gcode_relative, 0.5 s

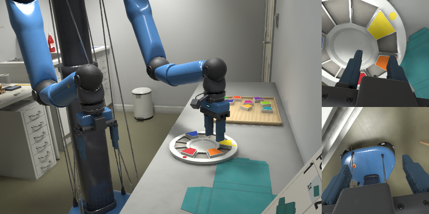R 439 -142 87, 0 0 -100, 0 -100 0, 94. L 560 219 68, 1 0 -100, 100 -9 1, 46. Camera 1193 -393 474, -80 51 -32, 55 83 -6

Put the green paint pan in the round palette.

T2 G91 G1 X-50.1 Y55.3 Z-0.6 A0.1 B0.1 C18.8 S55.8
